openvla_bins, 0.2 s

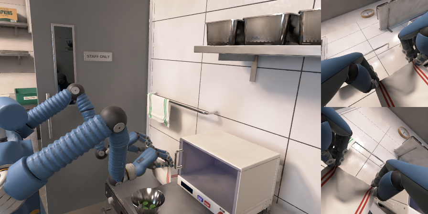R 34 325 1313, 78 35 52, 41 -91 -1, 0, tips 25 65 197, 38 84 201, 8 81 199, -22 81 194. L -71 271 1490, 83 37 41, -44 90 6, 0, tips 27 -67 198, 39 -86 202, 7 -78 199, -22 -81 194. Camera 859, 4 -97 -23

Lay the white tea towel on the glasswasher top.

108 154 122 120 122 143 0 128 128 128 128 128 128 128 128 128 128 128 128 106 154 123 121 124 145 0 128 128 128 128 128 128 128 128 128 128 128 128
